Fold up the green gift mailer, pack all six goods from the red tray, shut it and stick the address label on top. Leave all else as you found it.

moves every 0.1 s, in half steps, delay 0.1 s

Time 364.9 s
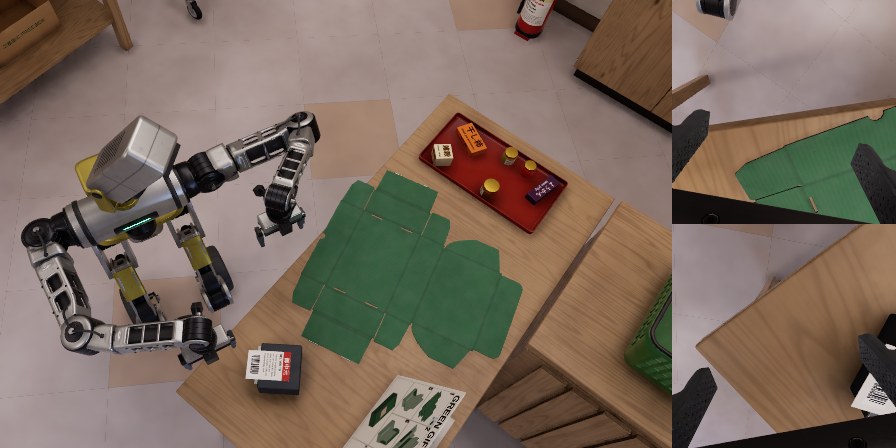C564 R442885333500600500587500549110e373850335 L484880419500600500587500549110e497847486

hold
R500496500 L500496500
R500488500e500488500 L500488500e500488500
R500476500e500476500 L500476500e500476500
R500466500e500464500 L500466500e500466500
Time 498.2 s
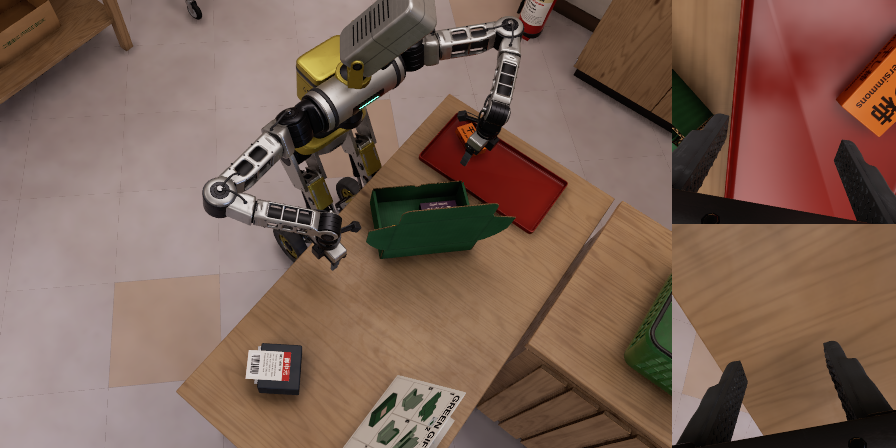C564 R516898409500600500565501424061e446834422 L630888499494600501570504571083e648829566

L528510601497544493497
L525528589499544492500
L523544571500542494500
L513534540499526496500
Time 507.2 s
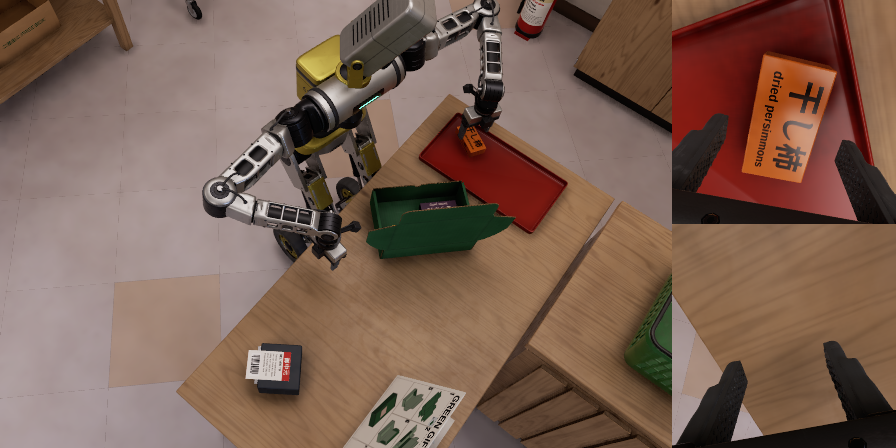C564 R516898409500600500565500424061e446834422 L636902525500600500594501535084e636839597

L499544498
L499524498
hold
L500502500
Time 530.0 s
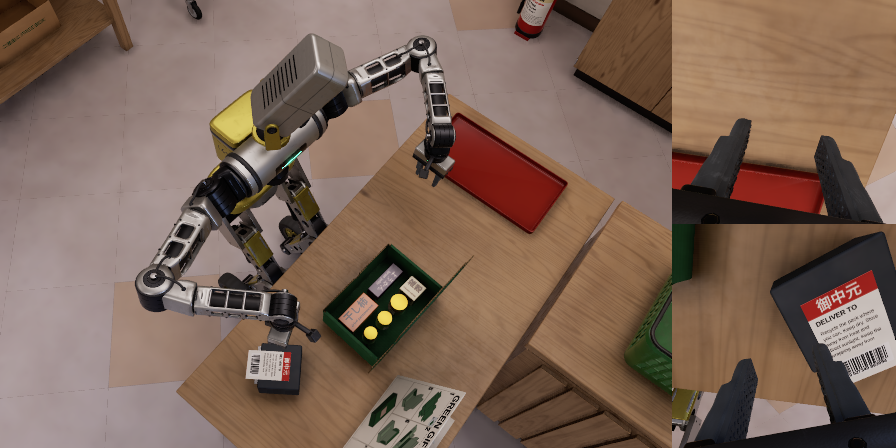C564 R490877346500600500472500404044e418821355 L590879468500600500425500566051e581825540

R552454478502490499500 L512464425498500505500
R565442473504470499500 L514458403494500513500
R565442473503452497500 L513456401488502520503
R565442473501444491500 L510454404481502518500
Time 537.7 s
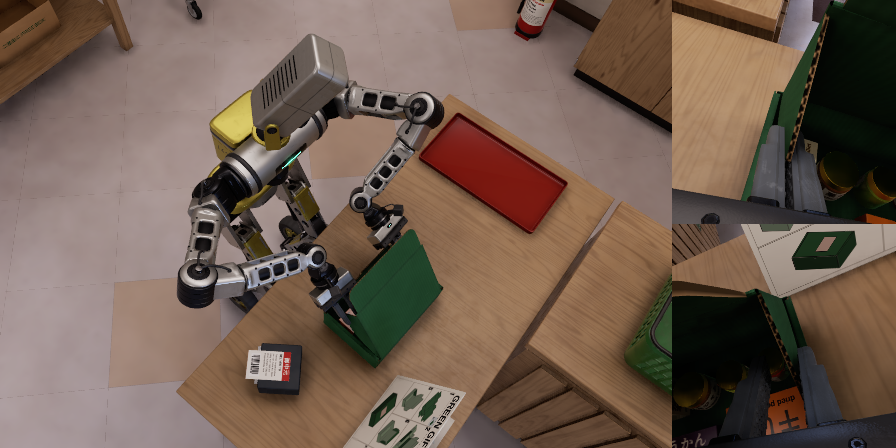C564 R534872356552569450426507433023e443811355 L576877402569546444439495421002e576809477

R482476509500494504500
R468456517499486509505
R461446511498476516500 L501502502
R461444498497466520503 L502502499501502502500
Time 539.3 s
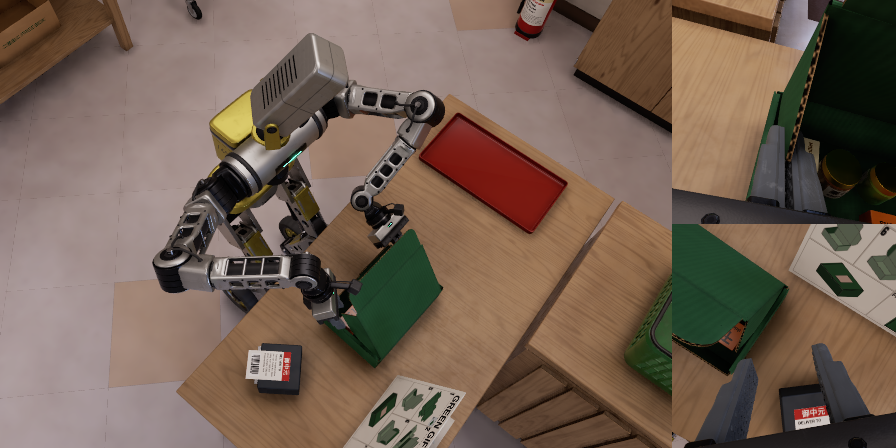C564 R525834345537592487511481402044e435801360 L576877403568546443436497423002e577808478

R554492529497462520500 L502502499503502501500
R551506543495462521500
R547514550495462521500 L502504499501502502500
R541518551495462521505 L503504501501502502500
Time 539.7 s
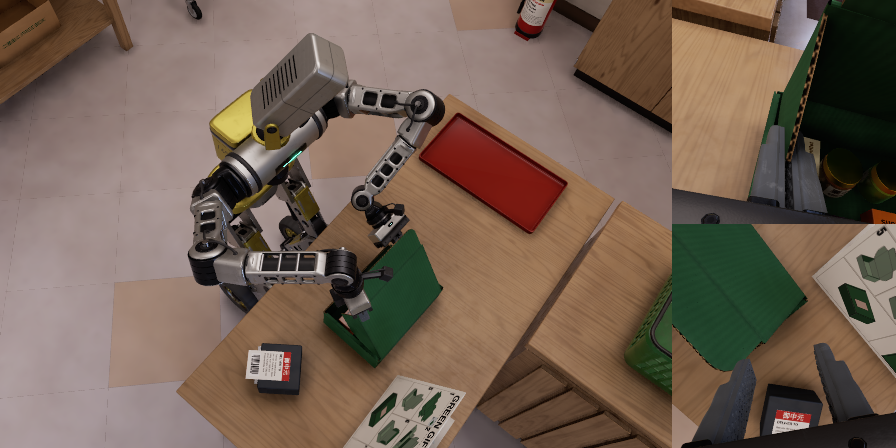C564 R536831351524597493541483410047e454797363 L576877403568546442436498423002e577808478

R537518552496462523500 L502504499503502501500
R539518556498464522503e569496534 L500504500503502501500
R539516558498472516500
R533520554498480511500 L500502500501502502500
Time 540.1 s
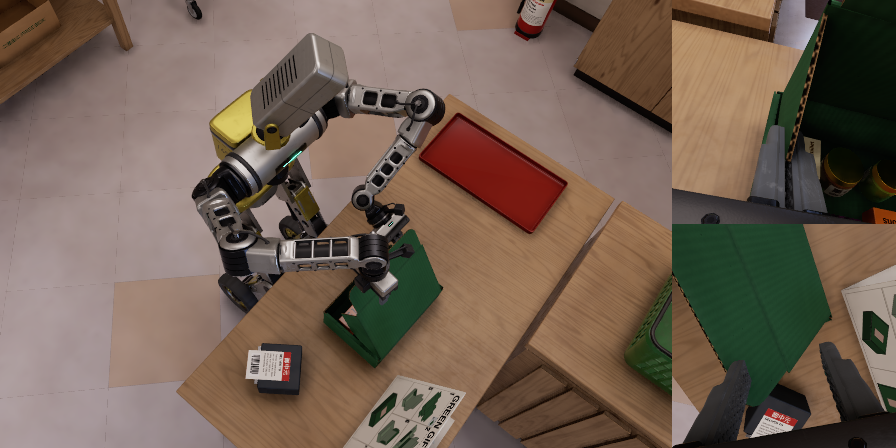C564 R544835362509599495567490426055e469796369 L576877403567546442435499424002e577808478

R519538533500490504500
R506558515 L500502500501502502500
R491558510
R486548514
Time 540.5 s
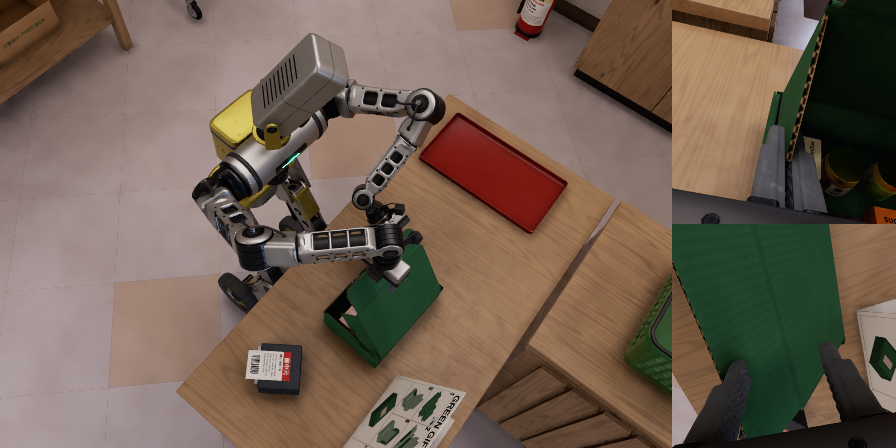C564 R549842370505600495574493433054e475798371 L576877403567546441434499425002e577808479

R490548512
R496552506
R504552499
R509550490
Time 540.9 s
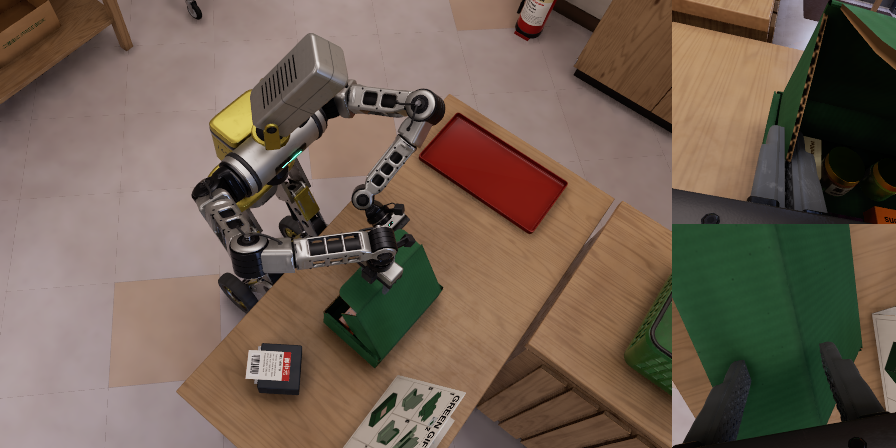C564 R546851373504600496574494433055e472800367 L576877403567546441434500425002e577808479

R516546485
R518540480e513514499
R520530479
R521524481
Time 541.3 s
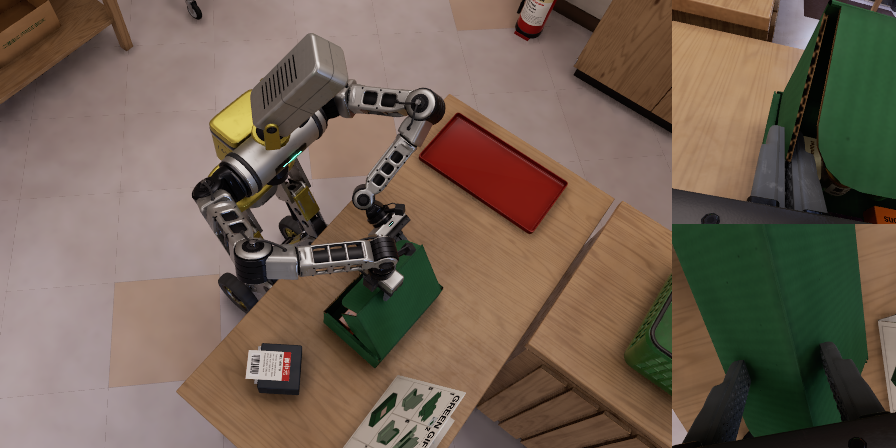C564 R548860371504600496574494433055e474804366 L576877403567546442434500425002e577808479

R514516486
R506506493499502498504
R494490507
R485478517497500499497
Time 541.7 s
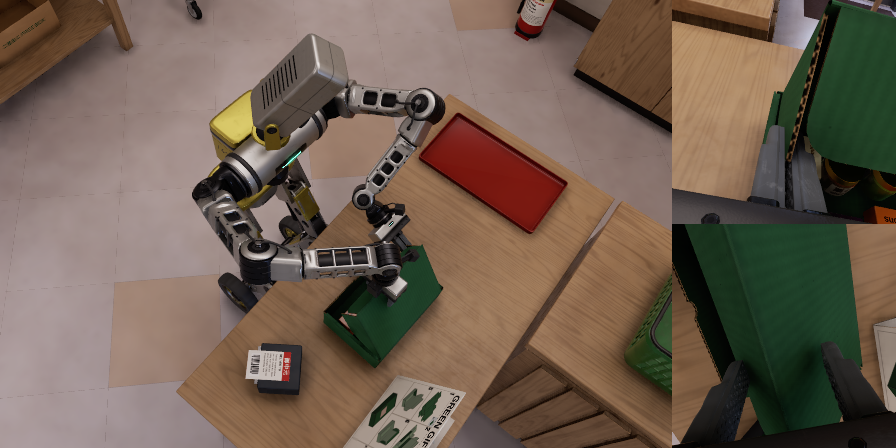C564 R551863369504600496574494433059e476806367 L576877403567546441434500425002e577808479

R488480513
hold
R502500499
hold
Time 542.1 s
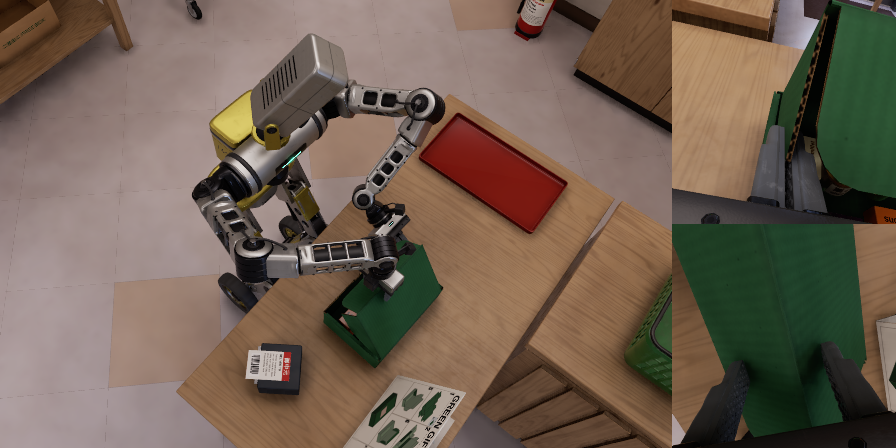C564 R548859372505600495574493433057e474803367 L576877403567546442434500425002e577808479

hold
hold
L500502500501502502520
hold
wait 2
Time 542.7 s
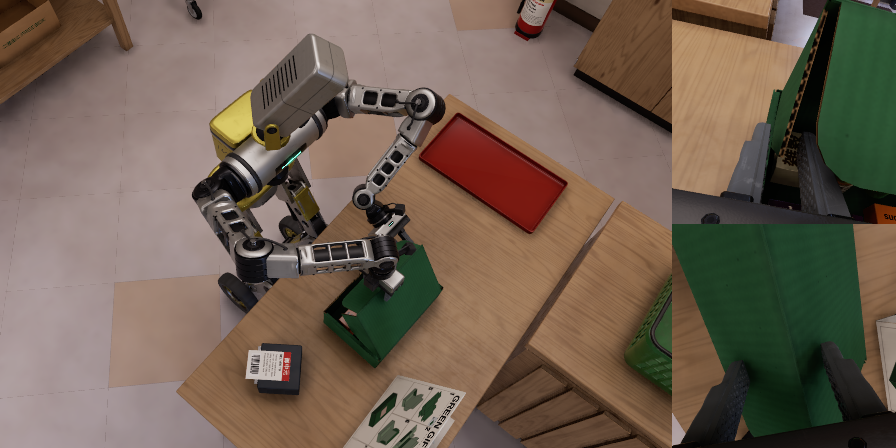C564 R548859372505600495574493433057e474803367 L576878403566547441434500425022e577808479

L494494507e496490500
L479484519500498500500e492482501
L468478527e491480504
L462476530500498500500e490480502
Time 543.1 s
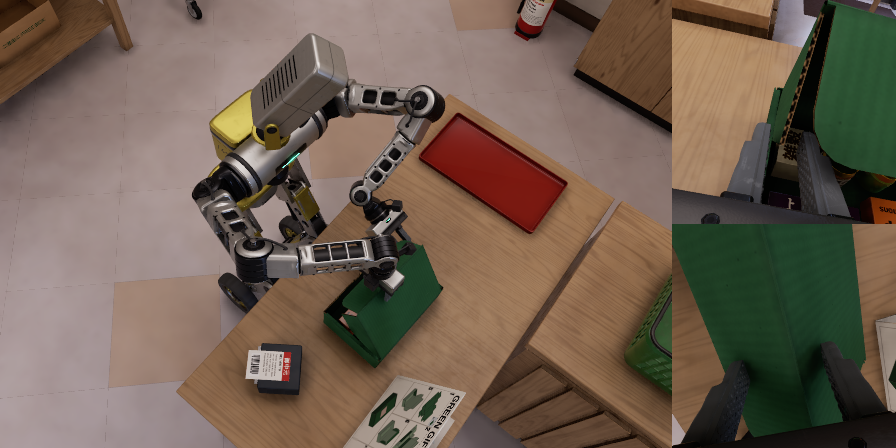C564 R548859371505600495574493433057e474803367 L573875406566547442434499425022e576806480

L480478544500498500505e498478522
R503502497500498500500 L514484570501498502500e517484566
R498506501500498500500 L551490571505500509506
R490518508499498498500 L575496546515500518500e535514630
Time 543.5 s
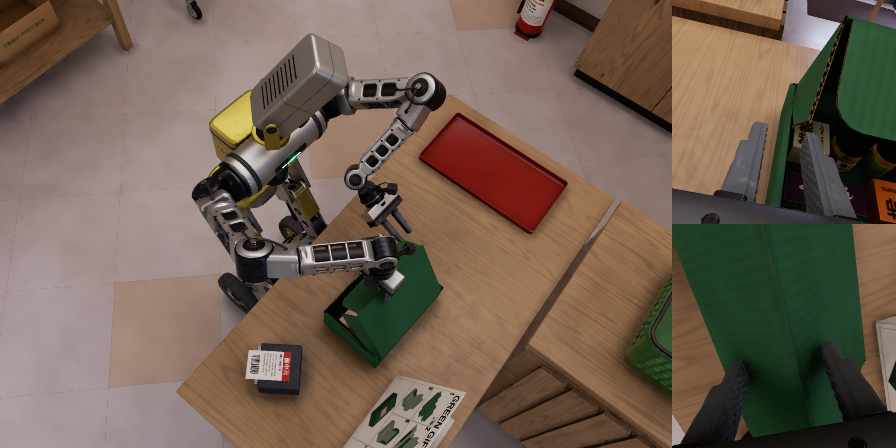C564 R549859371505600495574493433057e475803367 L572871418566548443435499424033e577802486

R483528513497500497505 L584498506521500522505e531538604
R482530513497500497500 L583500470522500524500e520534548
R483528513497500497500 L577502445522500524505
R483530511497500497500 L574500431522502524500
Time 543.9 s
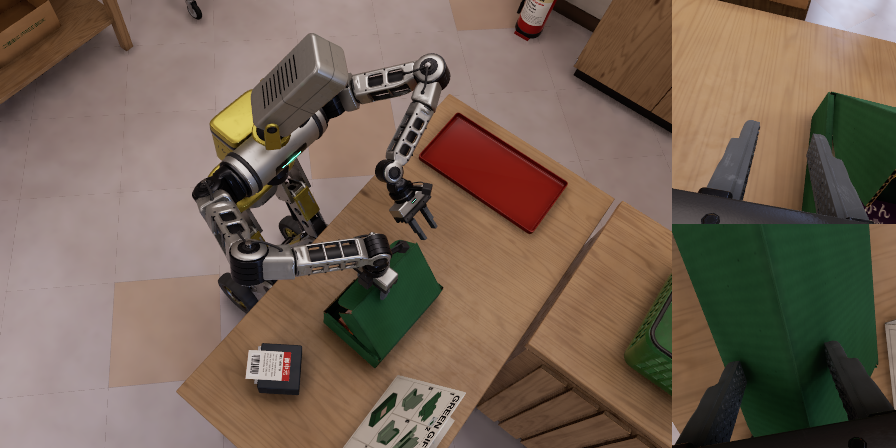C564 R545864374507600494574491434062e471804365 L590871417557566451435499424043e583807506

R485536510497500497504 L559502419522502524505
R486538508 L539512412522502524500
R490536506499500498500 L512520403522502524506
R491532505499500498500 L493526398522500524500
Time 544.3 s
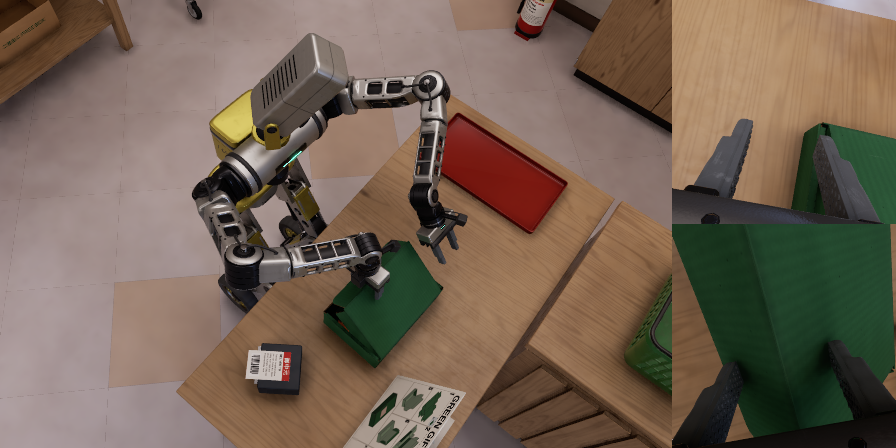C564 R542871377509599492574488434067e469804363 L601872400543582462434500425054e582808493

R495522504499500498500 L482526404521500522505
R498512501500500500503 L483524417517502517500
R501506497 L485522428515502516500
L484528436511500513506
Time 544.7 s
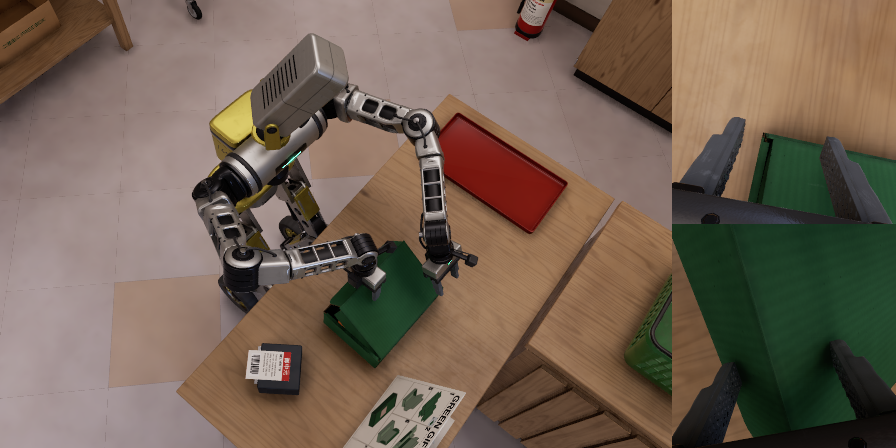C564 R541874378510599491574486434070e468806362 L599877381529592475434500425059e575817468

R501502497500500500497 L483542440507500508500
L487552445503500503505
L488568457503500501500
L485584472
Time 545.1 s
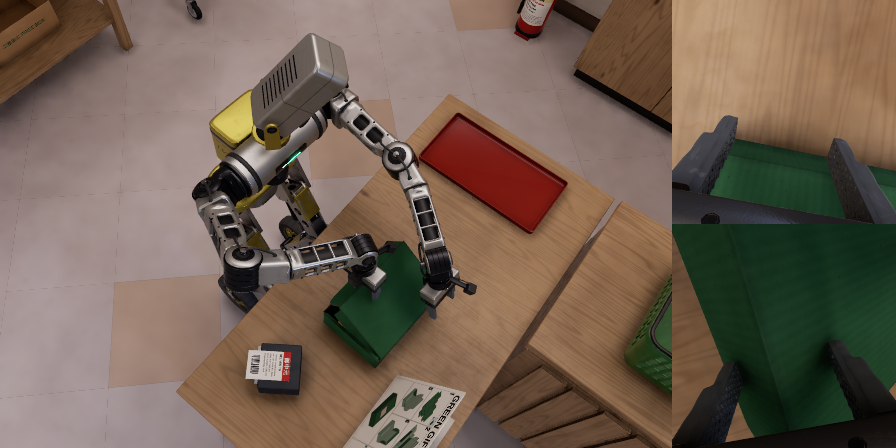C564 R541874377510599491574487434067e468806362 L595887369523595479434500425070e562829450

L482564492
L481528512
R502502499498500501505 L489504517
hold
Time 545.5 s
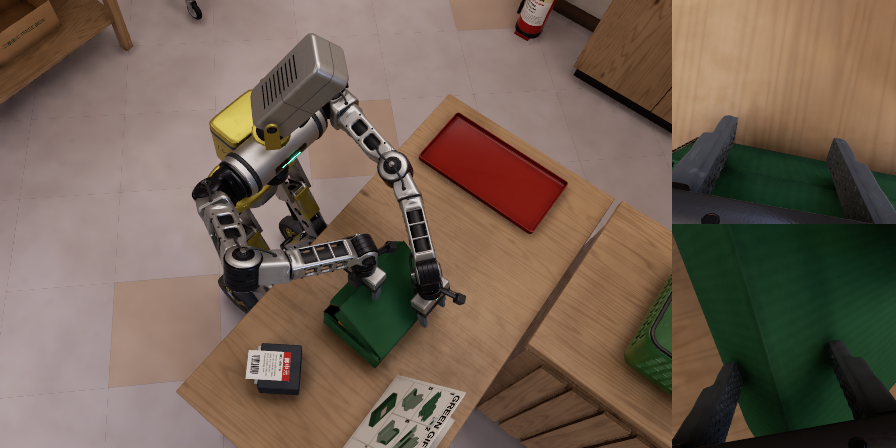C564 R541874377510599491574487434067e468806362 L591897368523595480434500425070e560836448

R501500497500500500497
R501500497
hold
R502500499499500498497
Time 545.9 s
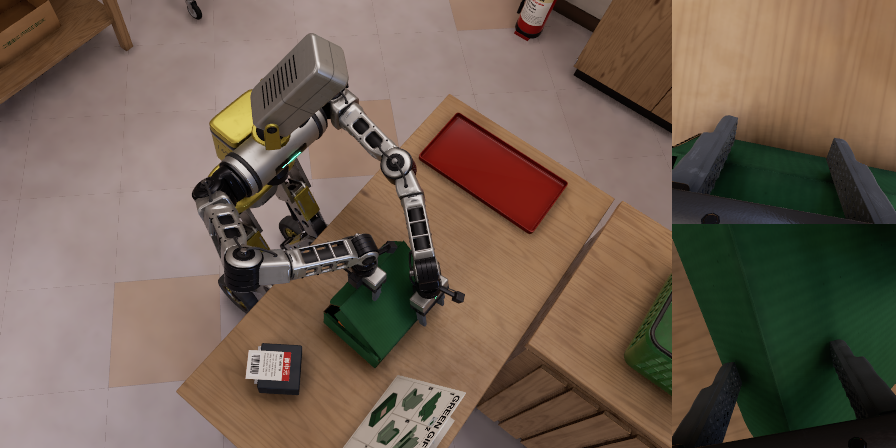C564 R541874377510599491574487434070e468806362 L591897368523595480434500425070e562835449

hold
hold
R508508493497500497504
R514516486493502494500
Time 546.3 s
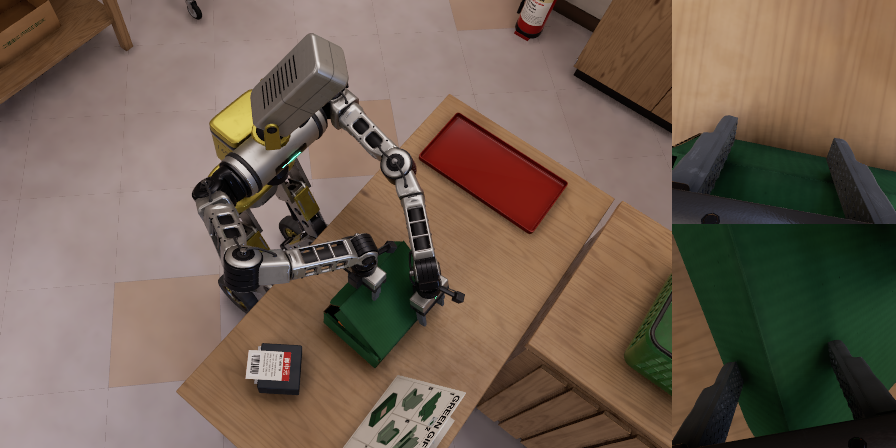C564 R541874377510599491574486434067e468806362 L591897368523595480434500425070e562835449

R514522486493502492497
R514524491493500492493
R509526495493500492500
R502532499493500494505e501500502
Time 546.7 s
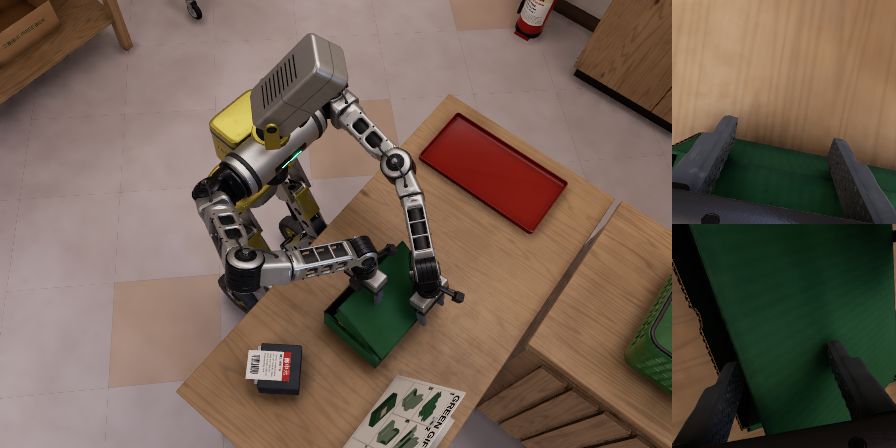C564 R544878375515598486573479435065e469807362 L591897368523595480434500425070e562835449

R496536501496500495500
R497536499496500495500
R496534501
R495532504499500498500
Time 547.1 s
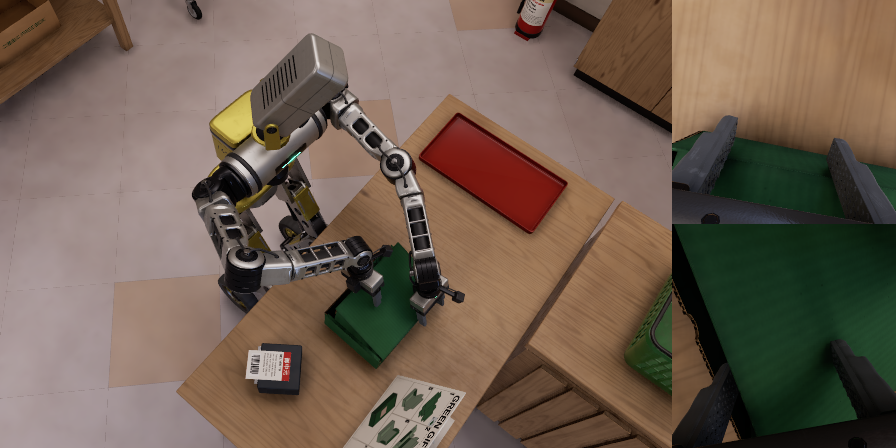C564 R543884376520596482572473436071e469807362 L591897368523595480434500425070e562835449

R495524504
R495516504500500500503
hold
hold
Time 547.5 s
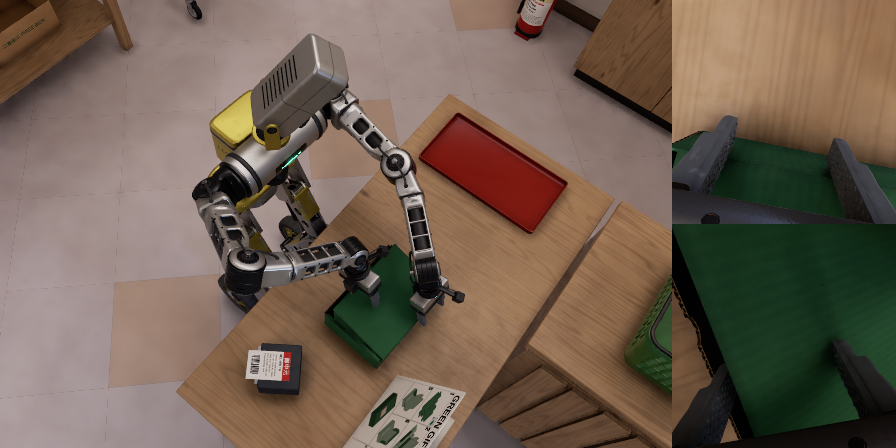C564 R542888377521596481571471436075e469808362 L591897368523595480434500425070e562835449

R498502501503500501496
hold
hold
hold
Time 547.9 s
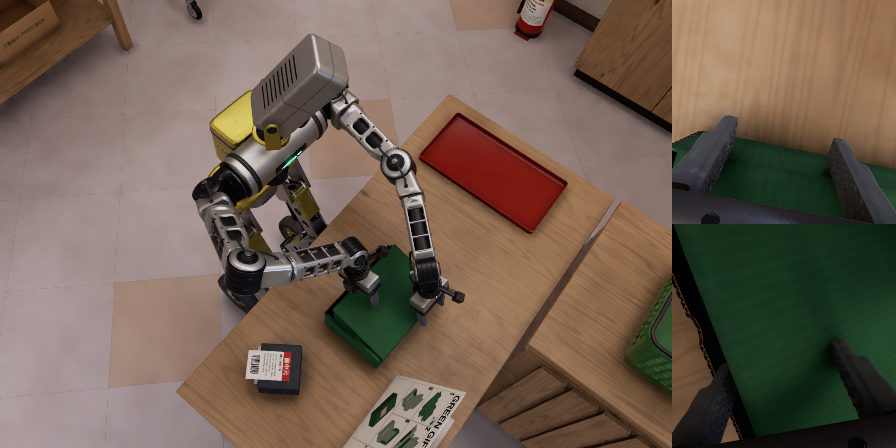C564 R542888377521596481571472436072e469808361 L591897368523595480434500425070e562835449

hold
R492506507501502504515
R485510512504502505532
R484510515504500505500
R487510516503500503500
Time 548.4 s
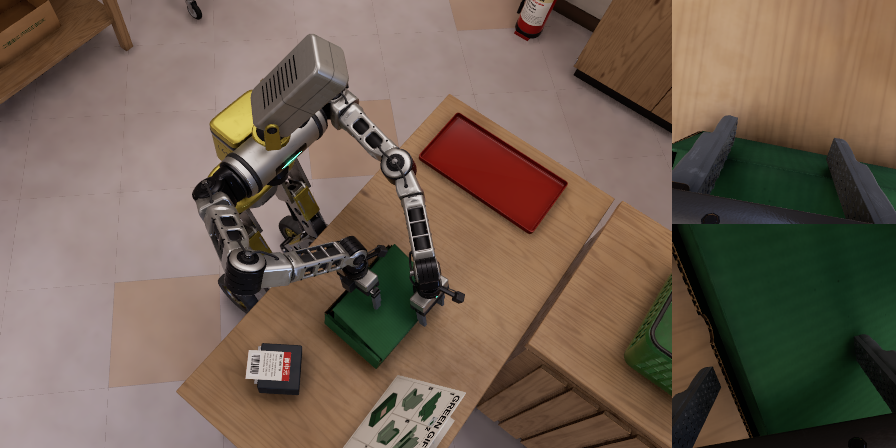C564 R540889378519597483571474435105e469808361 L591897368523595480434500425070e562835449

R488516513504500505500
R492522507 L500500500
R495522504503500503500
R497520503503500503500
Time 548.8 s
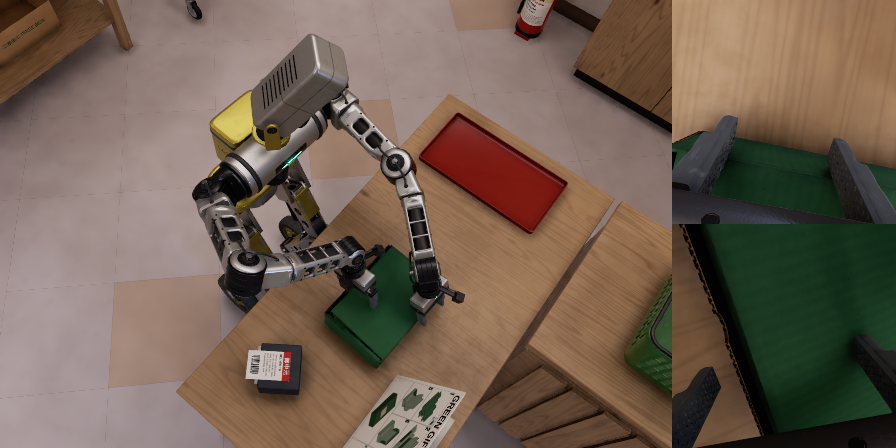C564 R539892380518597484572476435105e469809361 L591897368523595480434500425070e562835449

R497522503504500505500
R499522503
R499514503
hold
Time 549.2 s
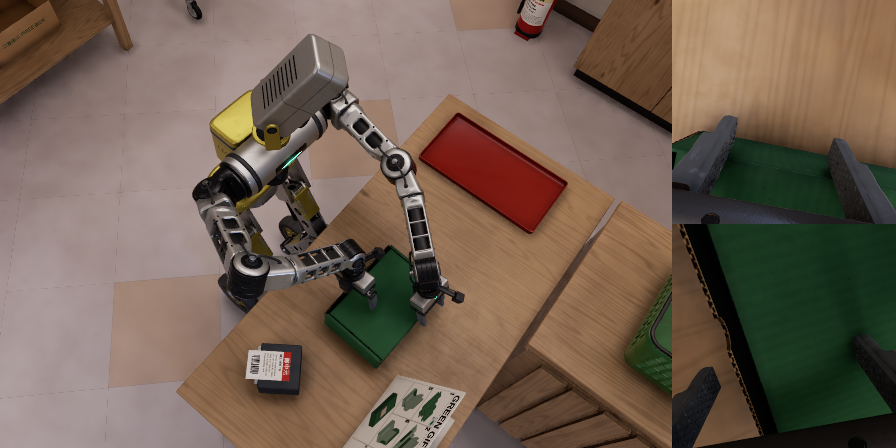C564 R538896380516598485572478434104e470812361 L591897368523595480434500425070e562835449

hold
R496468500
R488434496e471466503
R474422482
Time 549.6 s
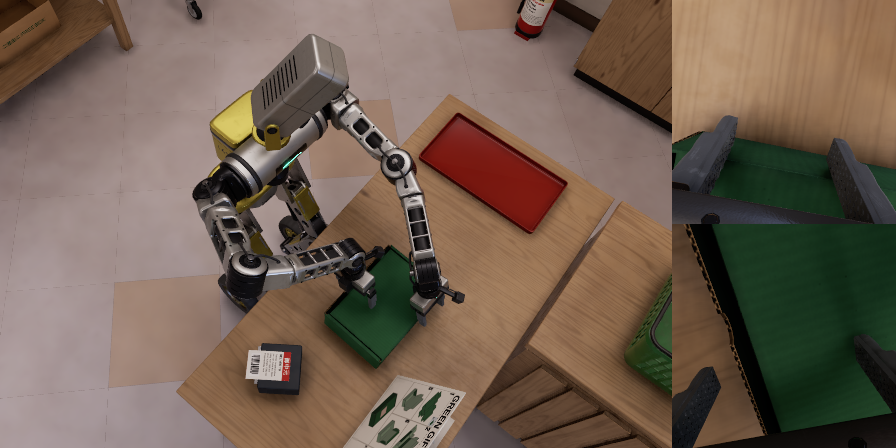C564 R538891380516598486572479434104e470811361 L591897368523595480434500425070e562835449

R455438472504502500500 L500494500
R441460465518516497500 L497470499
R434476463532532494500 L495440498499500503465
R429484465540540493500 L487426505496502519500
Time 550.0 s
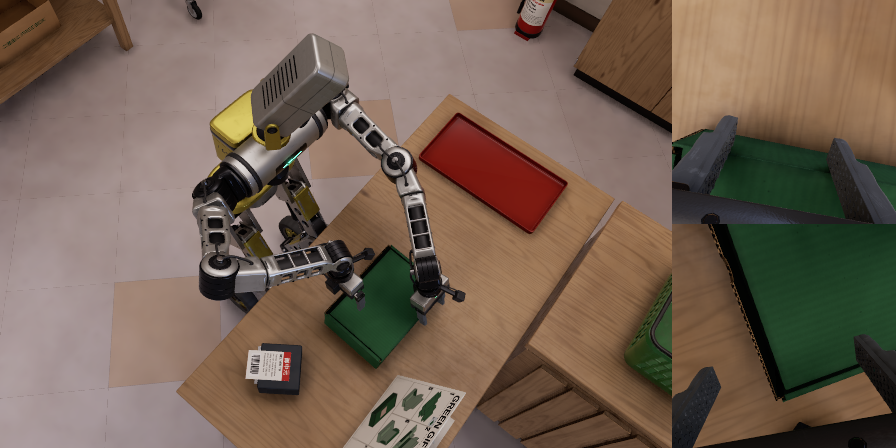C564 R528880374516598493566484427104e455807358 L591893368523595480434500425069e562833449

R427490466542542492489 L476434516496506534460
R428494463544544492500 L465452531495506543465
R429496461545544494477e394548504 L450470543493506543500
R431500460545544494500 L443488552493506543500
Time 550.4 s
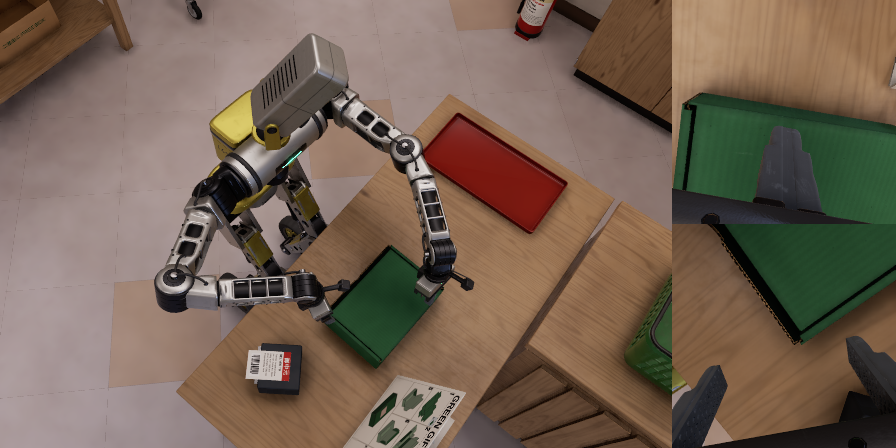C564 R512877366524595519539508408080e430817354 L585880373499597476434481428000e567827455

R436500462544544492486 L445498553494506541500e553508565
R435500465544544492500 L464502535496504527500e533508541
R434498463545544494486 Le512504515
R437498460545544494500 L496502501501500504500
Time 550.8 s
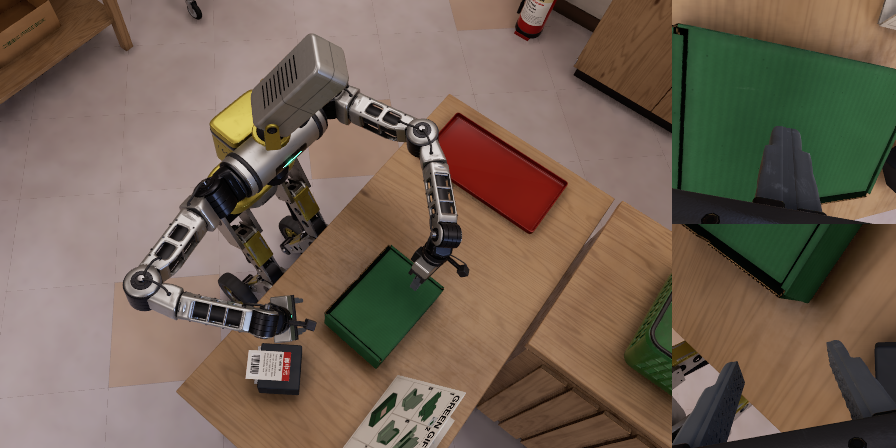C564 R498877358539584538510538408052e409828357 L576879381476593472438463431000e578827468

R439500459544544492486
R437500458544544492500
R433500455544544492489
R432498456542544492500
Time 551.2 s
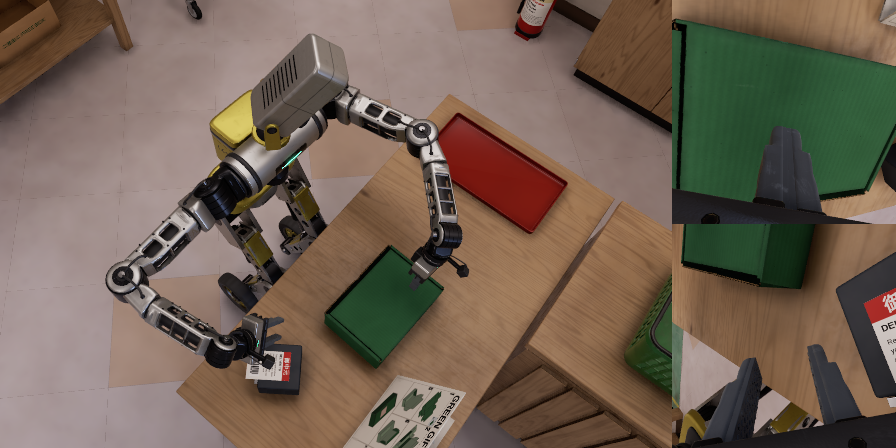C564 R484877349559566547485566427026e396839365 L575879381475593472438463431000e578828468

R430496456542544492500
R432498456544544492500
R435502452544542492500
R438508451544542492500
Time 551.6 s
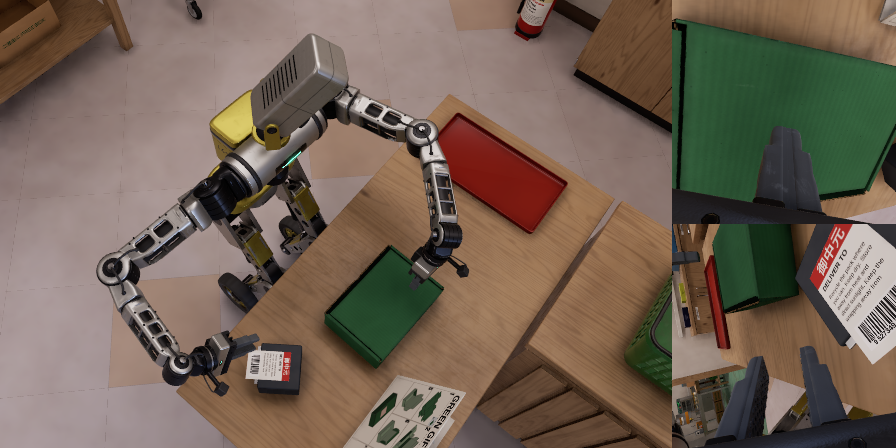C564 R469876339577547543470586460026e387847374 L575879381475593472438463431000e578828468

R440518450544542492500
R447538456538538494500
R459556466528528496500
R480570482515516499500
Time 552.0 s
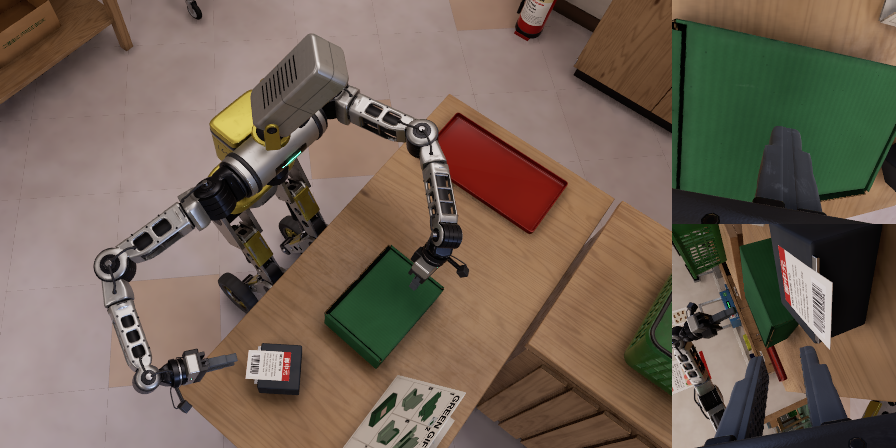C564 R457882329590531530469595496026e383849379 L575879381475593472438463431000e578828468

R500572494e518484474
R506548500
hold
R500502500500500500500
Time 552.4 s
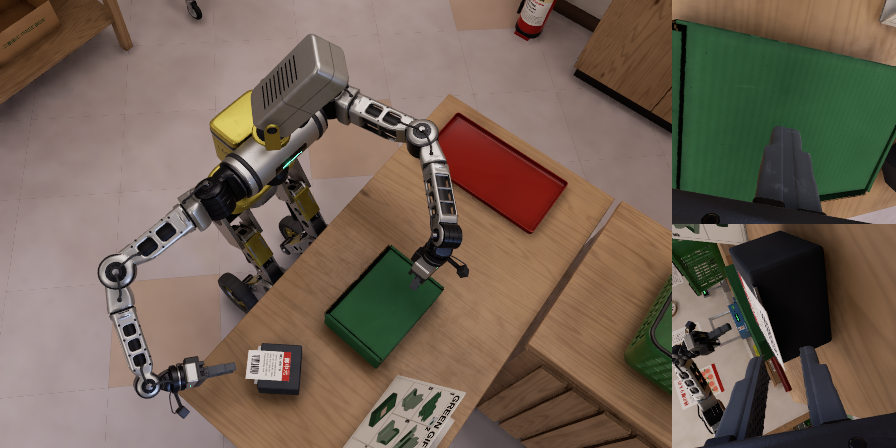C564 R456894328592530527469595502026e386847375 L575880381475593472438463431000e577828468

hold
hold
R531502509
R562506517e509480486
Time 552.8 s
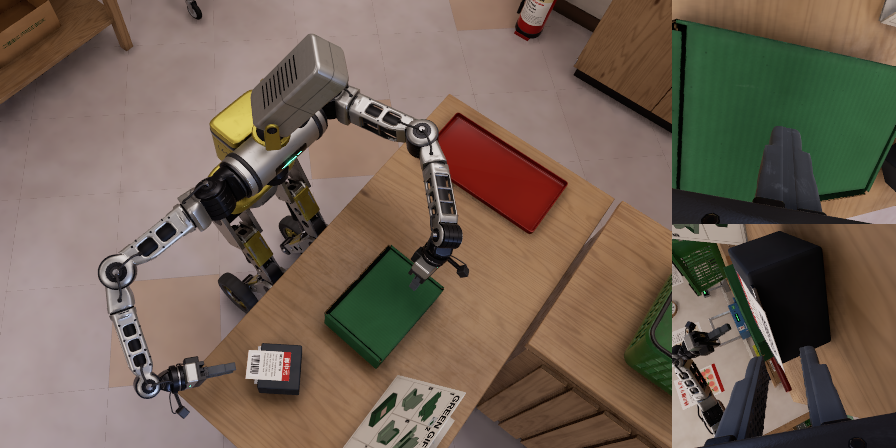C564 R457894328592529527469595502026e386847375 L575879381475593472438463431000e577828468

R559504514e514478482
R539504506e512486487
R520500501e506494493
R507500502500500500474e503500497
